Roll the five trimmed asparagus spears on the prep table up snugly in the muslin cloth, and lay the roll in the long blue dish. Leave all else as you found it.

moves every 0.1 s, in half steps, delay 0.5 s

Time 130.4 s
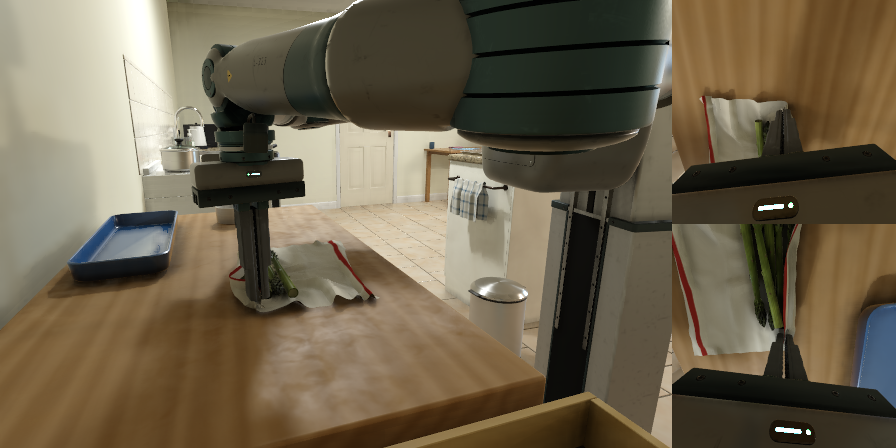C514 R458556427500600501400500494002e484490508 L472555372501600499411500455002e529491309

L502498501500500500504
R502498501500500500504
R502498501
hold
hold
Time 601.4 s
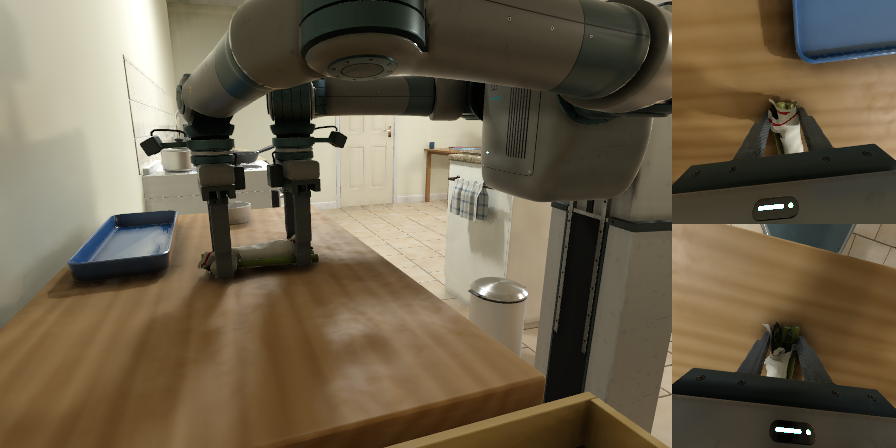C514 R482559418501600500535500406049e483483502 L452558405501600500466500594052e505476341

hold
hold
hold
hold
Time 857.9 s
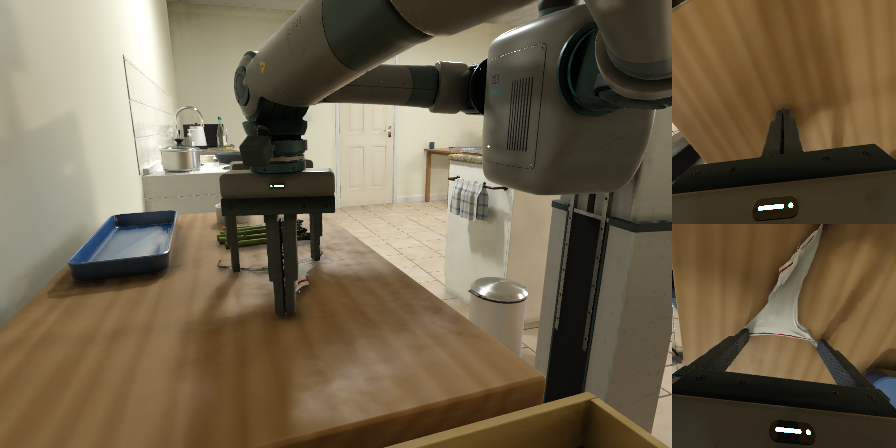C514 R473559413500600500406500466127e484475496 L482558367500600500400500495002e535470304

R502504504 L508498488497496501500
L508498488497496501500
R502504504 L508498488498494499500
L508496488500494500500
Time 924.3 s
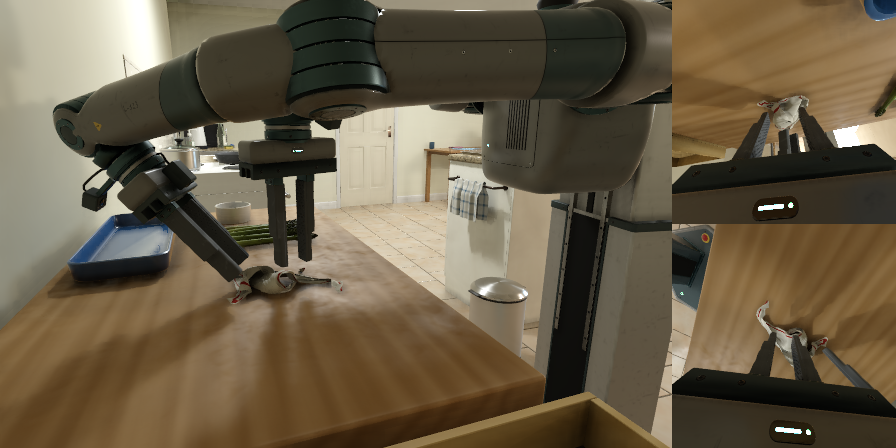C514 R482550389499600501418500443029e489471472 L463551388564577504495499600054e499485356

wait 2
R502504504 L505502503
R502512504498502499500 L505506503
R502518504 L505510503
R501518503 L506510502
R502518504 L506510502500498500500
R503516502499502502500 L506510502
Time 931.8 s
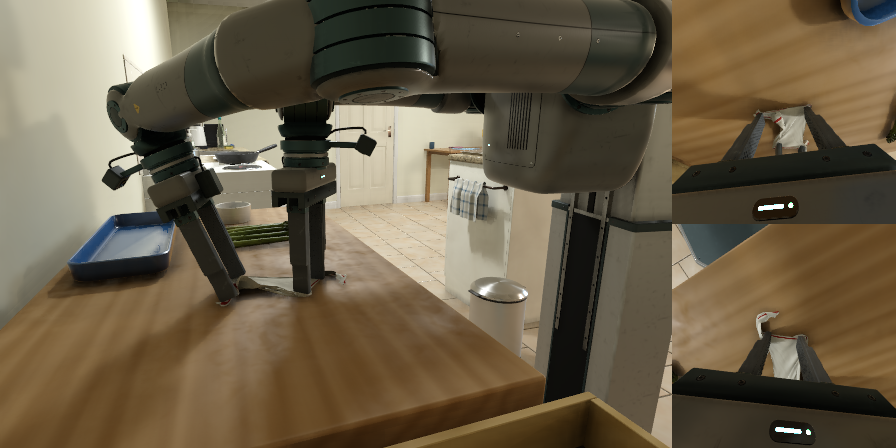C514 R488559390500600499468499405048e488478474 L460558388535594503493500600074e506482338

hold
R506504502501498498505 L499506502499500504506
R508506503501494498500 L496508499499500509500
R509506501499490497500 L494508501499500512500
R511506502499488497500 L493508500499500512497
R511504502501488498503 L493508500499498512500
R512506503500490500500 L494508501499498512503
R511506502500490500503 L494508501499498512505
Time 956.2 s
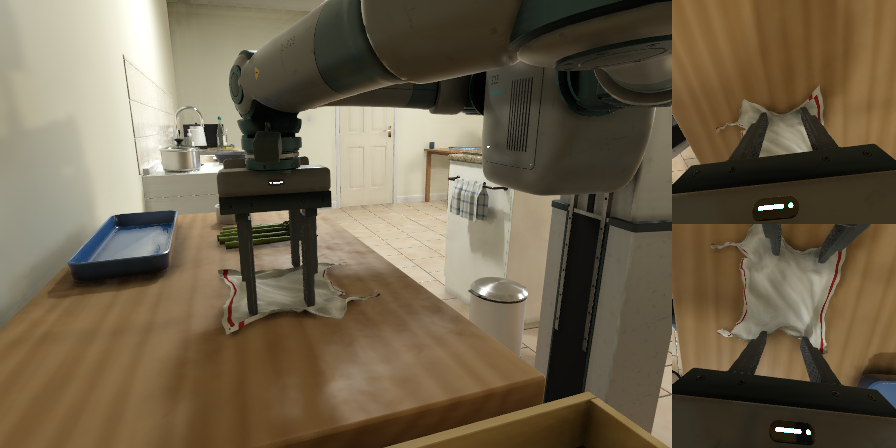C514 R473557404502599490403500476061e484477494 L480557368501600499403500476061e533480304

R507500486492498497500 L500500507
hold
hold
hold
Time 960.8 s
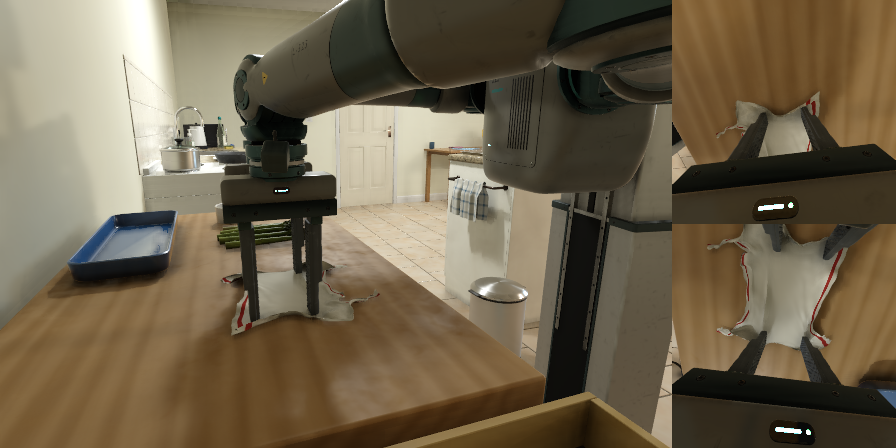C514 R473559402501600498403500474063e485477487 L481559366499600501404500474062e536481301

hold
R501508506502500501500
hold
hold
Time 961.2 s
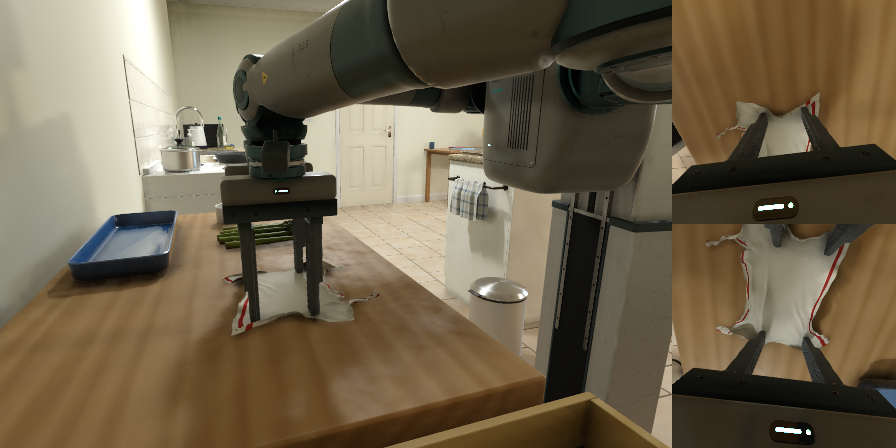C514 R473559402500600499403500474068e485477486 L482559365500600500404500473062e537481301

hold
R500508507500500500505 L504506498498500499504
R499508509 L504506493
R498508511500498500505 L506508492498500499505
R497508512 L507508490
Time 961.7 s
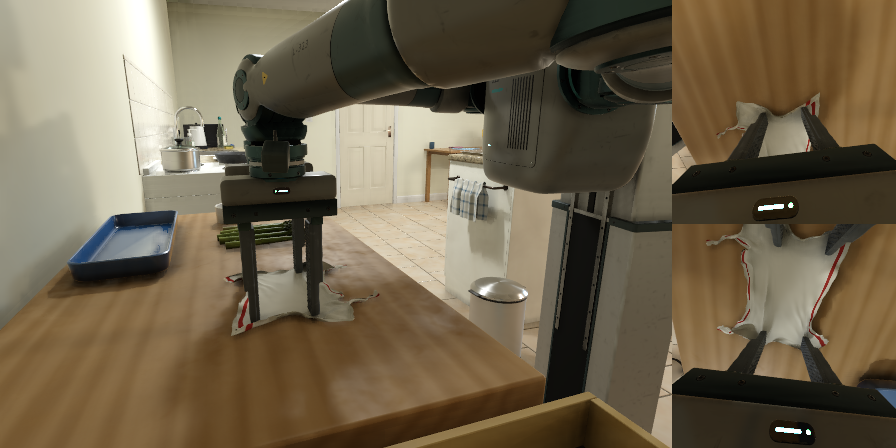C514 R473559402500600500403500474065e485477485 L482559365500600500404500473062e537481301

R497508512502498501505 L507508490498500499505
R498510513 L505508489
R499510512 L507508490
L506508492
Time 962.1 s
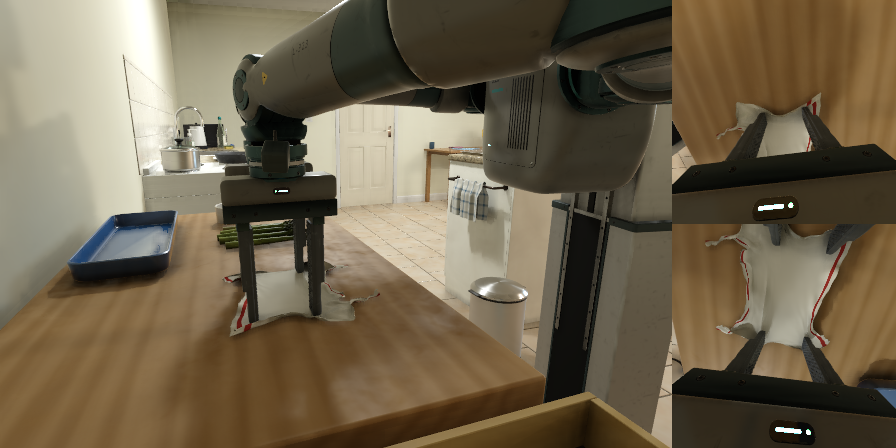C514 R473559403500600499403500474073e485477486 L482559365500600500404500473070e537481301

R498508511
hold
R499508509
hold
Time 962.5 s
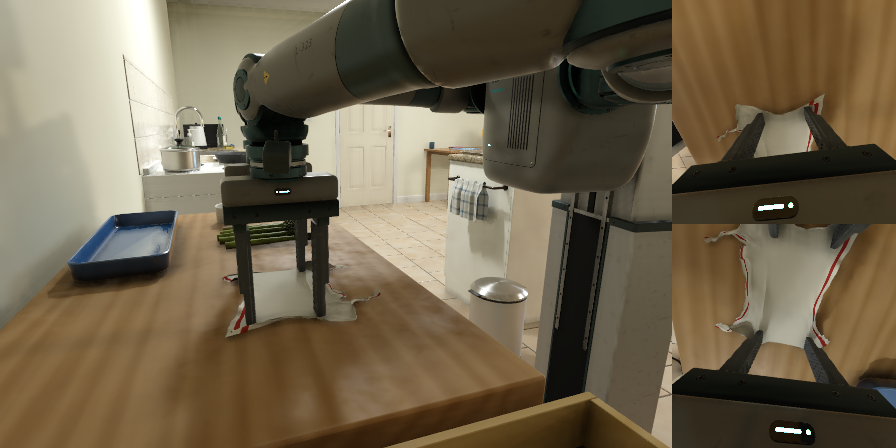C514 R473559403500600499404500473078e485477486 L482559364500600500404500473074e538481300

hold
R499508509502500501504 L503508495498500499505
R498510511 L504508493
R498510513501500498506 L505508489498500499506
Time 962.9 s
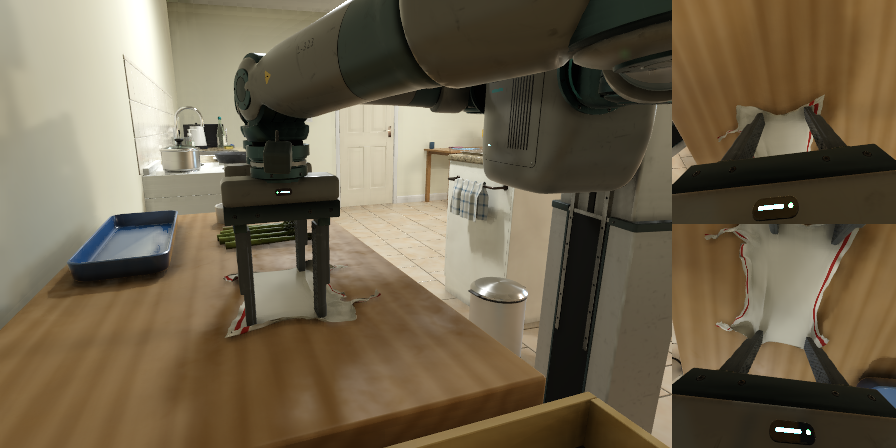C514 R473559404500600499404500473078e485477487 L482559363500600501404500473074e538481300

R498508513 L505508489
R497508515501498498505 L505508489498500499506
R497510515 L505510489
L507508490
hold
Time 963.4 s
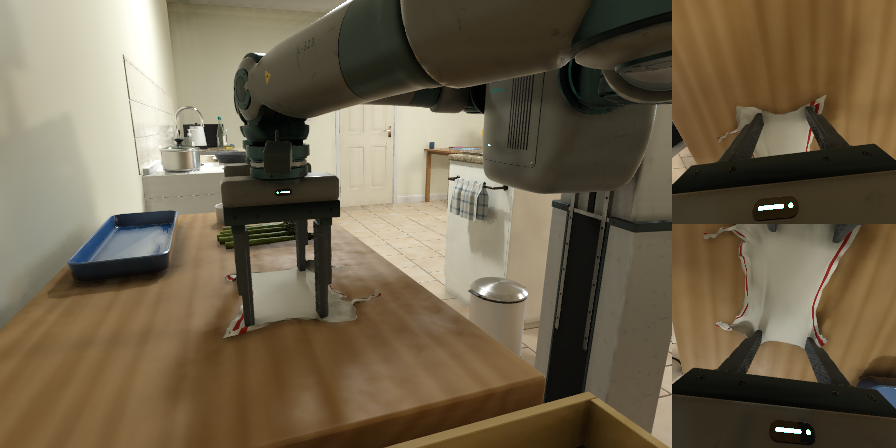C514 R473559404500600499404500474085e485477487 L482559363500600500404500473082e538481300

R499508509
R499508509503502499500
hold
hold
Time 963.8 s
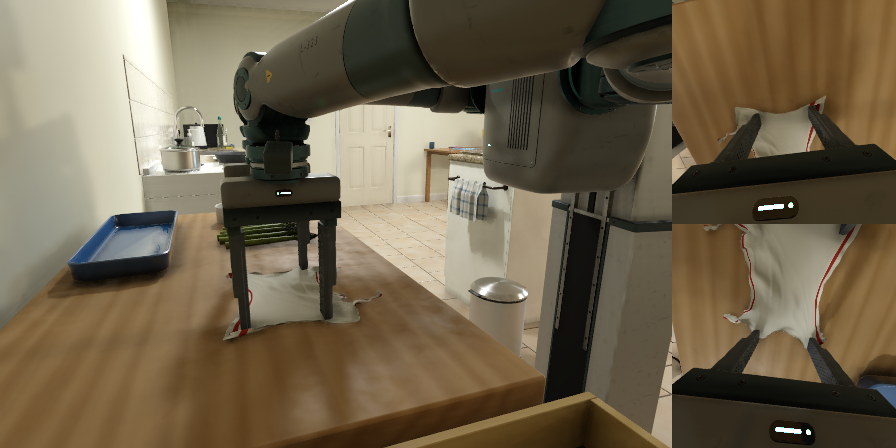C514 R472559405500600499404500472090e485477489 L483559362500600500404500473088e539481299

hold
R500508507501500498504 L504510498498500499504
L505508496
R499510512501500498506 L506508494498500499506
L507508493
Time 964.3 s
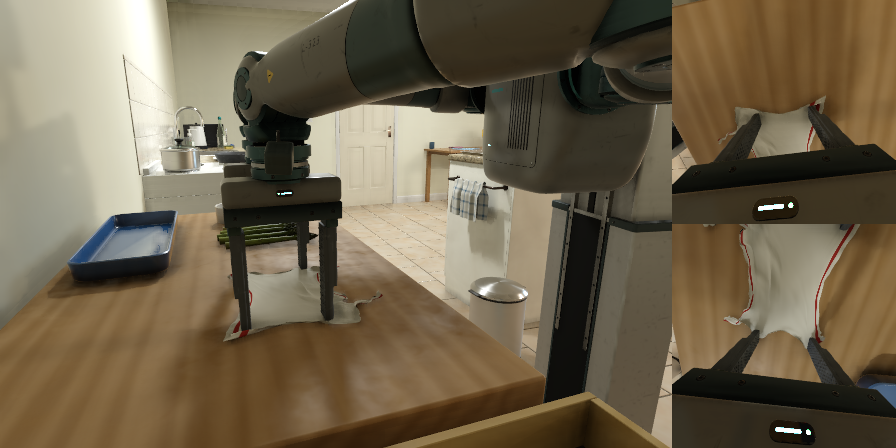C514 R472559406500600499404500473091e485477489 L483559361500600500404500473088e540481299

R498510513503502499505 L507510490498500499505
R497508515 L507508490
L507508490
R497510512
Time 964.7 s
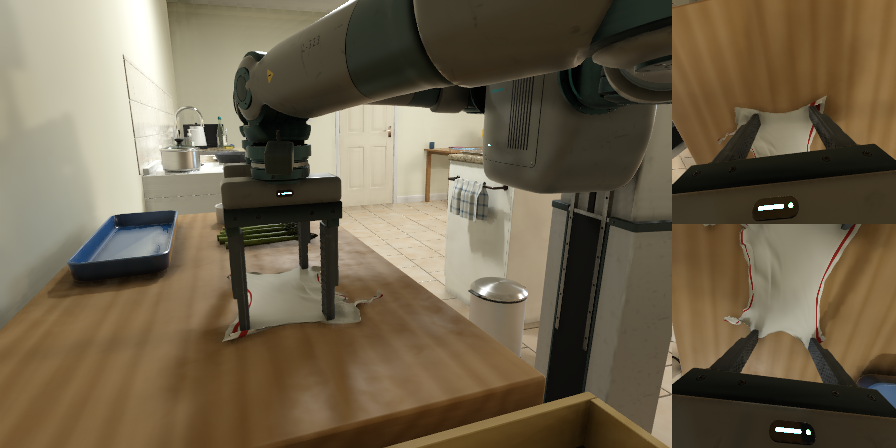C514 R472559406500600499404500472099e485477489 L483559361500600500404500473096e540481299

L506510494
hold
hold
hold
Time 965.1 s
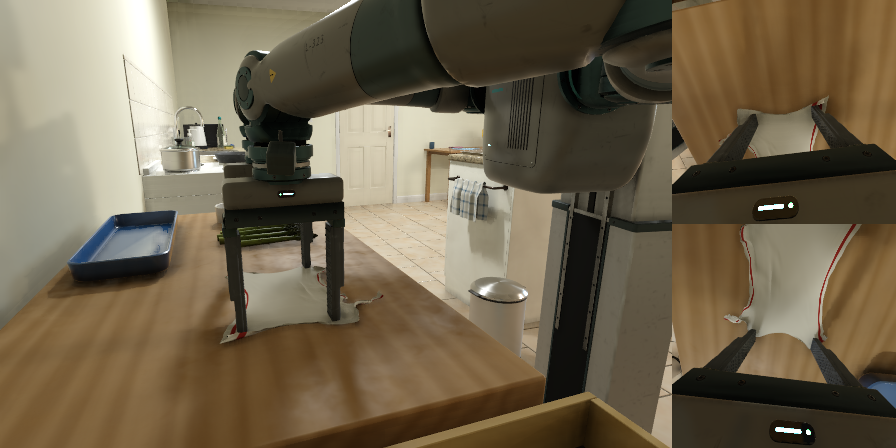C514 R472559407500600499404500473103e485476490 L484559360500600500404500473100e541481298

hold
R499510509502500501503 L504510493498500499504
L506508492
R499508509502500501505 L507508490498500499504
L505510489
R500510507502500501505 L506510487498500499504
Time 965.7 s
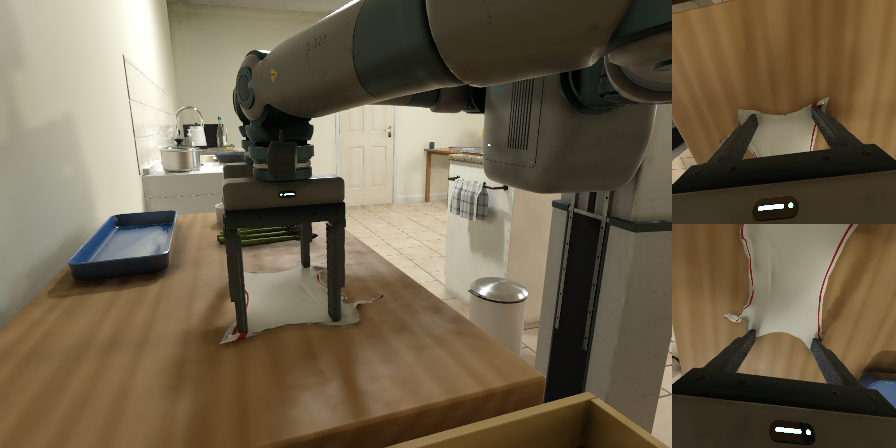C514 R472559407500600499404500473103e485476490 L484559360500600500404500473100e541481298

R500510507 L506508487
L508508488
L506508492
R500508507
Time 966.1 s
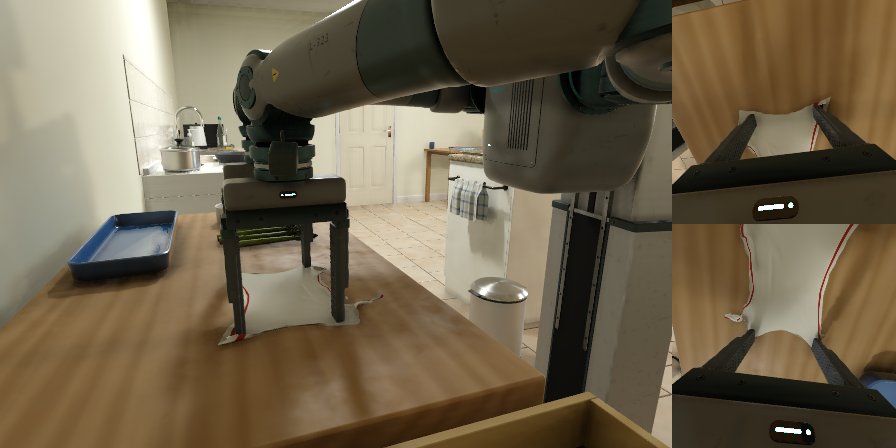C514 R471559407500600499404500473108e485477491 L484559359500600501404500473106e542481297

hold
hold
R501508506502500501504 L503508495498498499504
R503510507 L504510493
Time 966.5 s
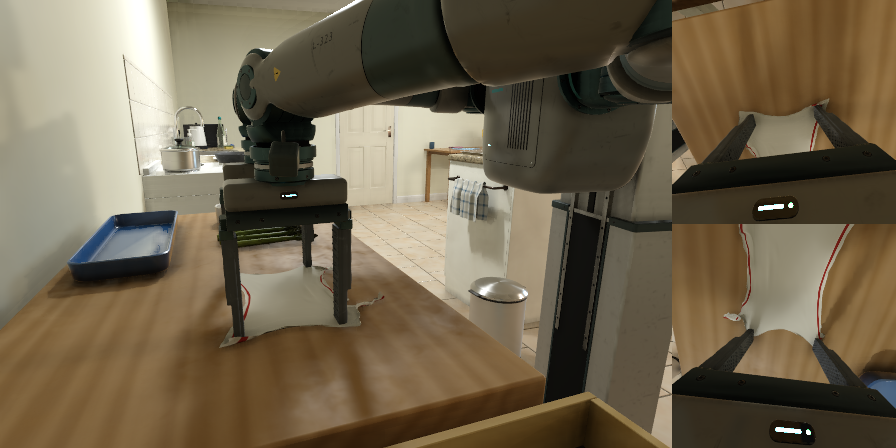C514 R471559407500600499404500473111e485477491 L485559358500600501404500473109e543481297

R503510507502500501503 L504508491498498499504
R504510505 L505508489
R502508504503500499504 L506508487498498499503
L506510487
R502510504
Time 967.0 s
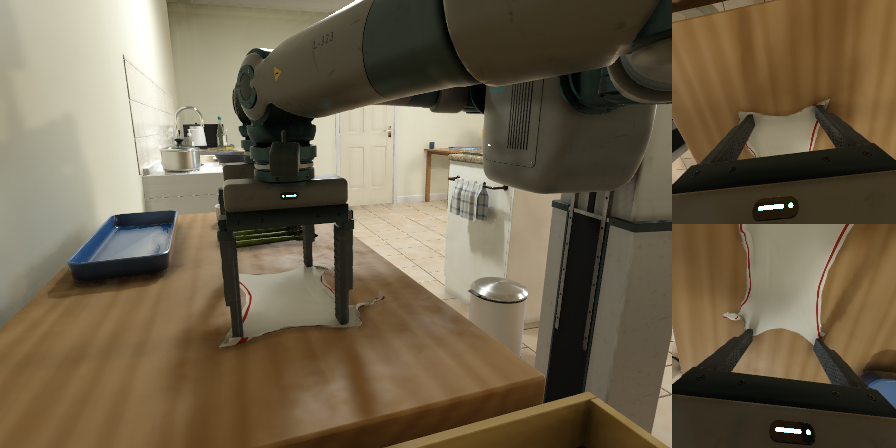C514 R471559408500600499404500473114e485476491 L485559357500600501404500473113e543481296

hold
L503508495
R502508504501500498500
hold
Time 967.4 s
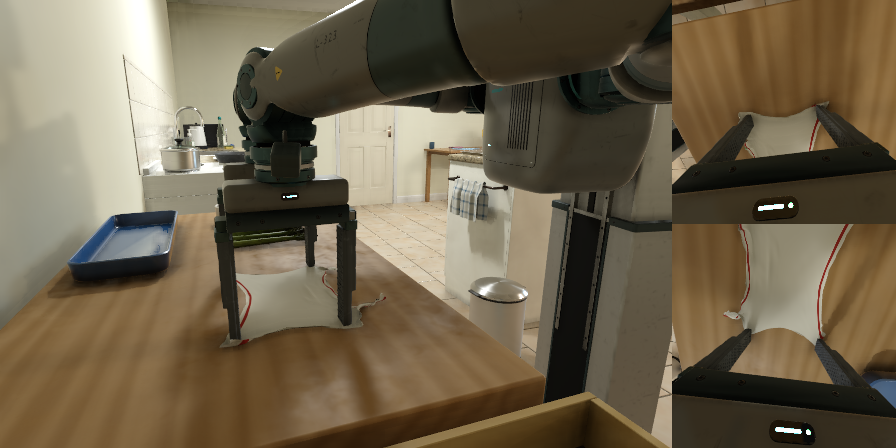C514 R471559408500600499404500473120e485476491 L485559356500600501404500472118e544481296

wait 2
R502508504501500498503 L505508496498500499504
L506510494
R503510502501498498503 L507510493498500499504
L507508493
R503508502500498500504 L507508493498500499504
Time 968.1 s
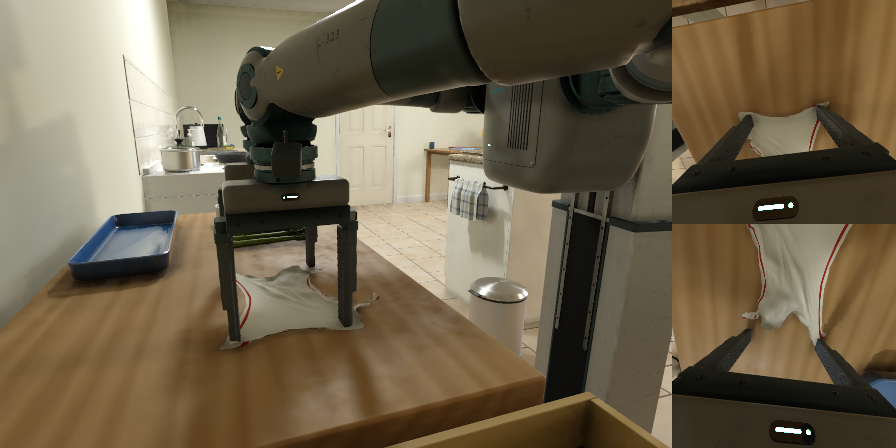C514 R472559408499600499404499473120e485476491 L485559355500600501404500472118e545481296

L507508493
R503508502 L507508493
hold
hold
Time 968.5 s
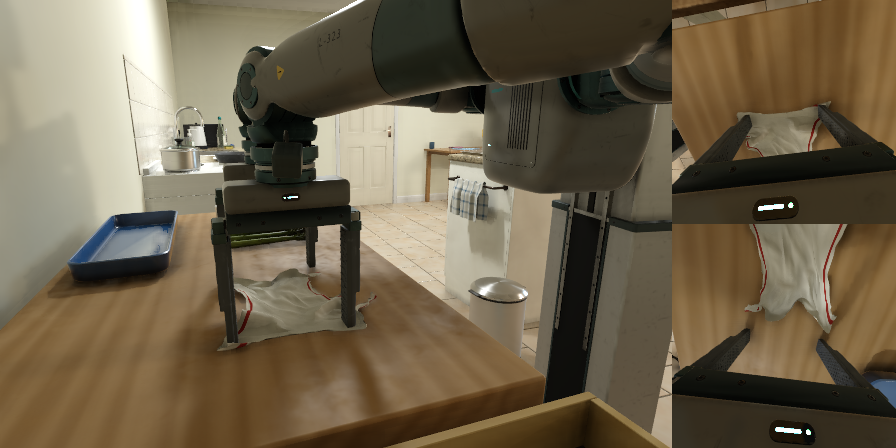C514 R471559407500600500404500473124e485476490 L485559355500600500404500472124e545481295

hold
hold
R502500501
R502494501
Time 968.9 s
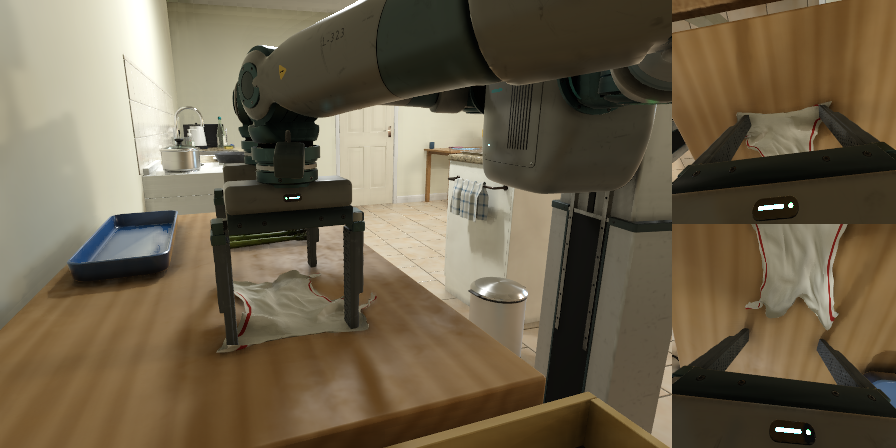C514 R471559407500600500404500472128e485477490 L486559354500600500404500472127e546481295

R502486504
R501482503500500500489
R501482503
R499486502500500500490
R493488503
R491490503500498500489
R488494504
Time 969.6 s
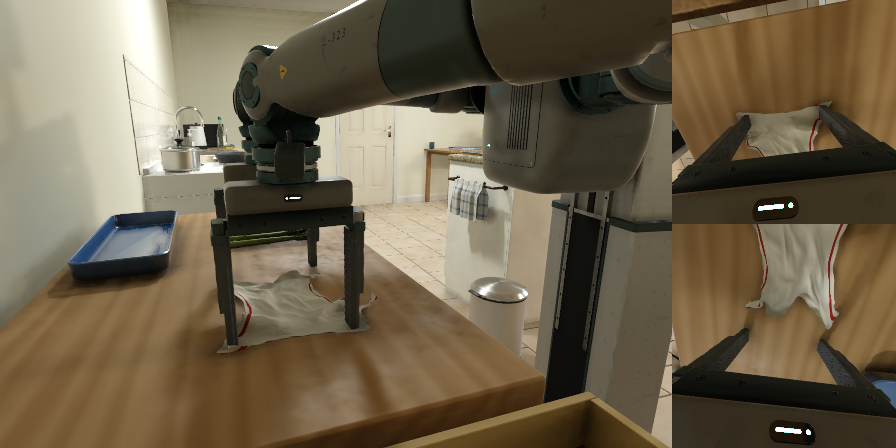C514 R471559408500600500404500472128e485476490 L486559354500600500404500472127e546481295

R487496506500498500489
R485496504
R484496506
R488498504
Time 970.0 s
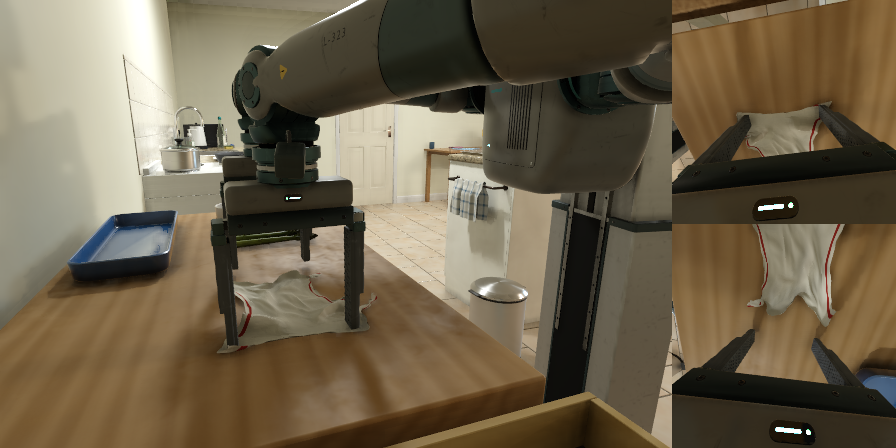C514 R471556408500600500404500472107e485475491 L486559354500600500404500472127e546481295

hold
hold
hold
R501498503
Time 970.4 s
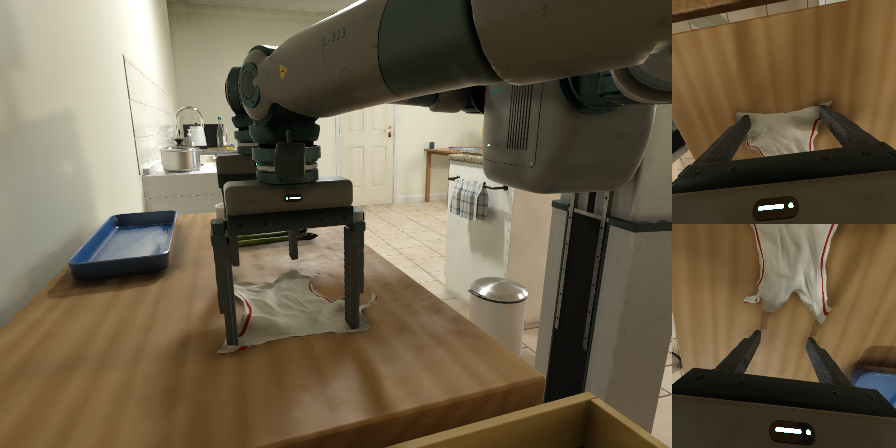C514 R468555408500600500404500471085e485475491 L486559354500600500404500472127e546481295

hold
L503508502
L501506510
L499506516
L497504522
L496504524
L495504526
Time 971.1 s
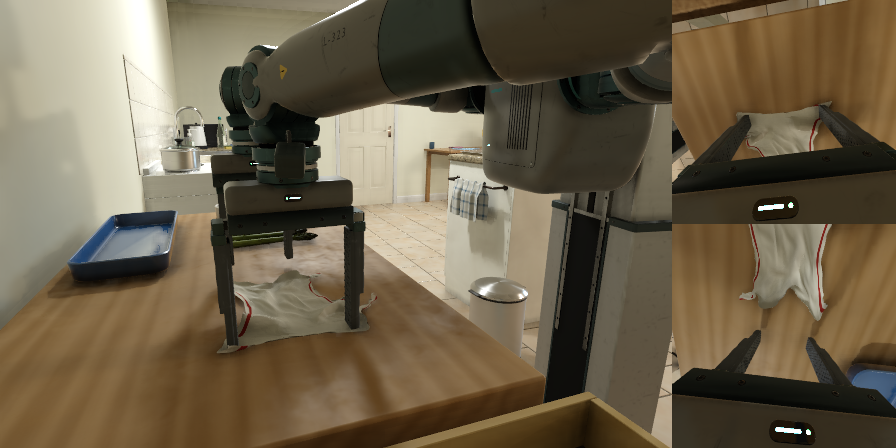C514 R467555409500600500404500471085e485475491 L486559354500600500404500472127e546481295

L496504524
L498504525
L498502525
L498504525
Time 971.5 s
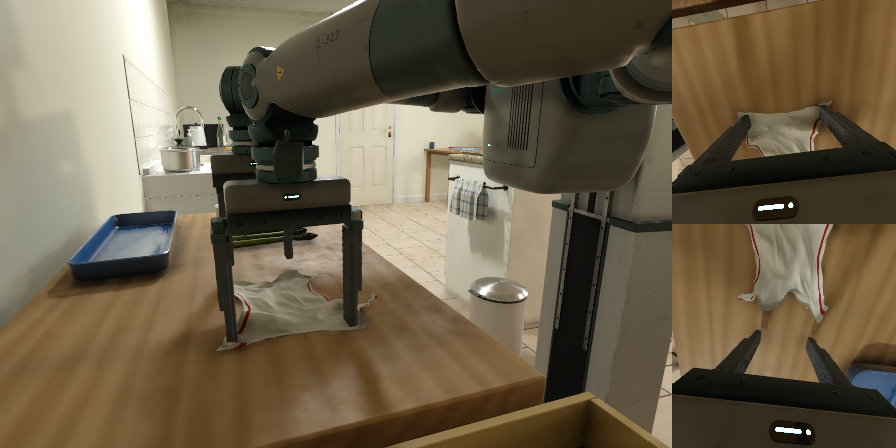C514 R467555409500600500404500471085e485475491 L485559356500600500404500471128e545481296

L496504524
L496504524
L496504524
L496504524
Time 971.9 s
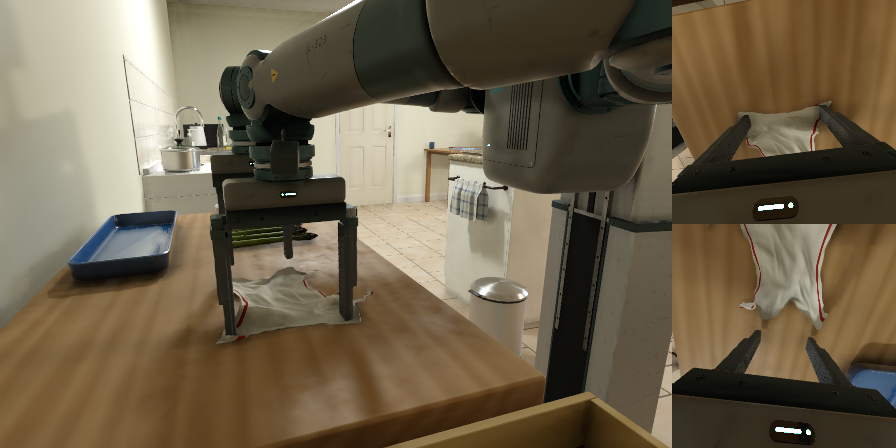C514 R467555409500600500404500471085e485475491 L484559359500600500404500471128e542481298

L495504526
L495504526
L496504524
L498504525
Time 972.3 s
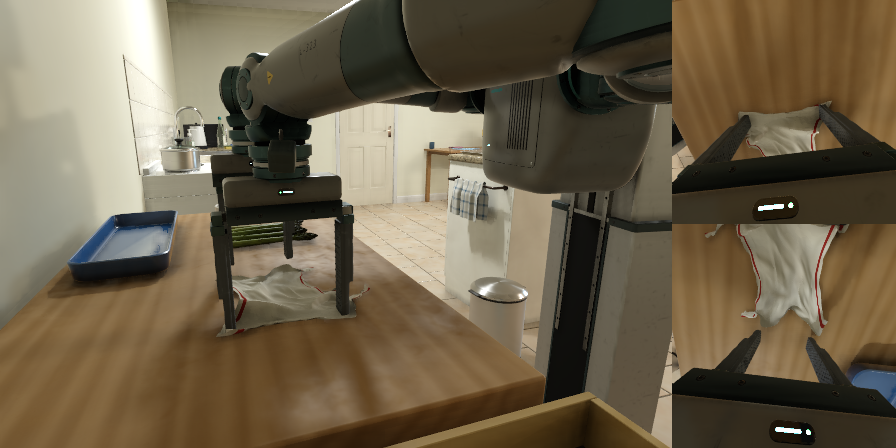C514 R467555409500600500404500471085e485475491 L483559363500600500404500472128e539481300

L498502525
L497504527
L497504522
hold
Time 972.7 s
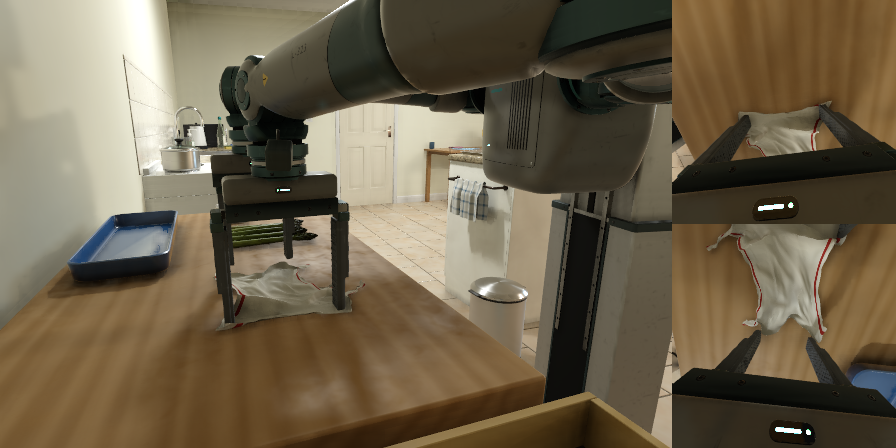C514 R467555409500600500404500471085e485475491 L482559367500600500404500471128e536482302

hold
L502502504
hold
hold
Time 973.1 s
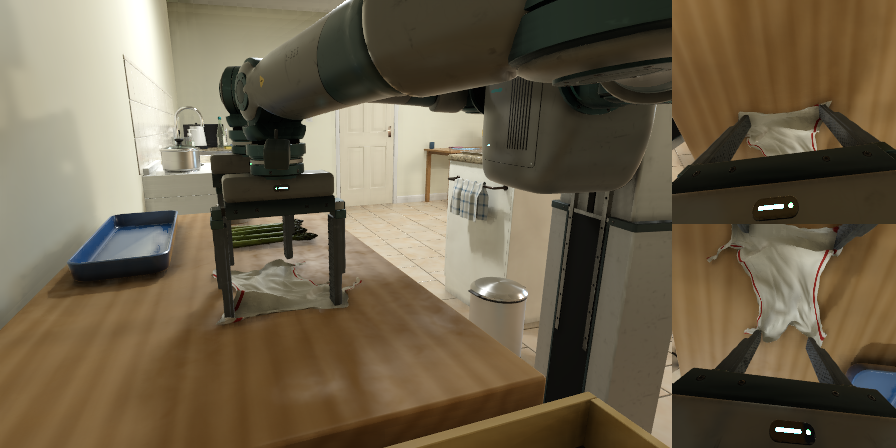C514 R467555409500600500404500471085e485475491 L481559370500600500404500471128e533482304

R502502497500498500504 L503502502
R500504493 L503502499
R499508490500496500500 L504502498
R499510490 L505502496
R499510490499496502500 L506502494
R499510490
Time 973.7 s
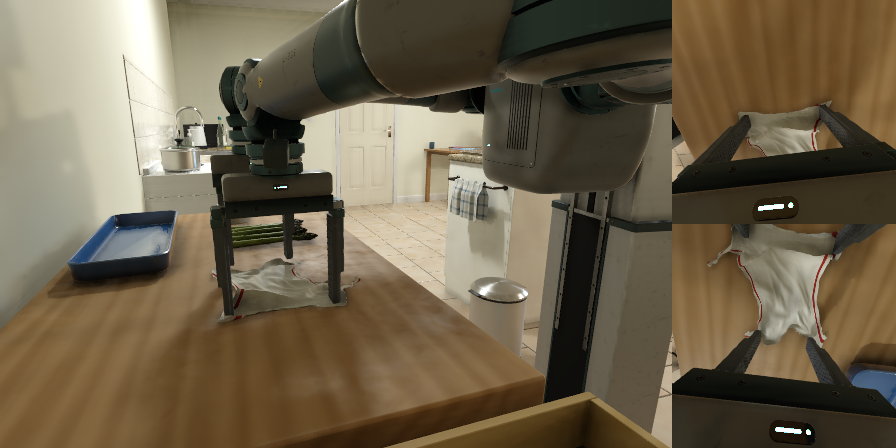C514 R467555409500600500404500471085e485475491 L481559371500600500404500471128e532482305

R499510490 L504502498
R498510489500498500500
R498506492 L503502499
R501502496500498500500
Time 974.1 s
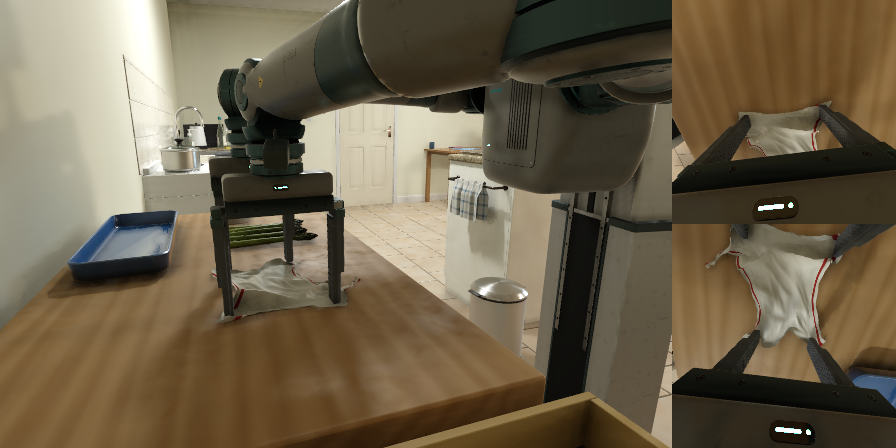C514 R466557407500600500405500469089e485476489 L481559371500600500404500472128e533482304

L503502499500500500500
hold
hold
hold
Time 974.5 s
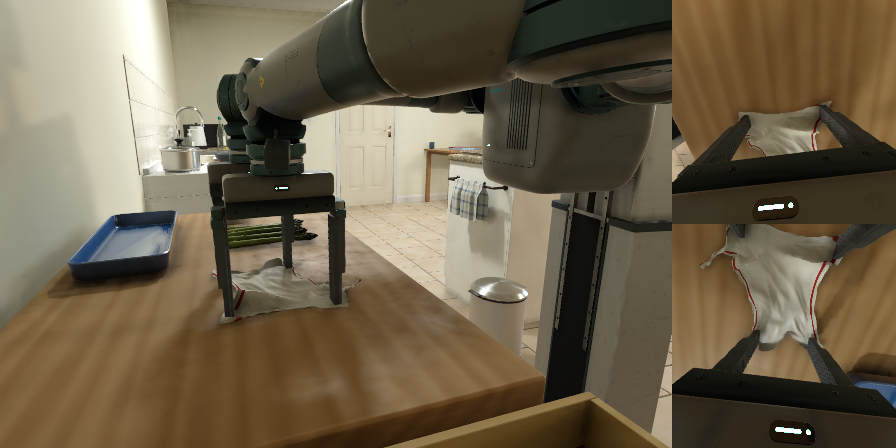C514 R466559405500600500405500468089e485477487 L481559370500600500404500472128e533482304

hold
hold
hold
R501502503 L503504499
